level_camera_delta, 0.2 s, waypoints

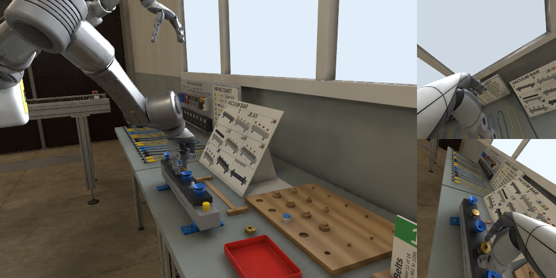R -99 317 915, 0 100 0, 33 0 95, 21, tips 14 25 134, 16 78 136, 7 47 75, -11 45 67. L -159 -91 1338, 0 100 0, -84 0 -54, 104, tips 9 10 133, 25 -112 135, 6 -113 135, -11 -113 131. Camera 415, -1 24 97, 100 5 0

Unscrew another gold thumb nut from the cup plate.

R501499499500511500500t500500500i500499500m500500504r500499503 L500500500
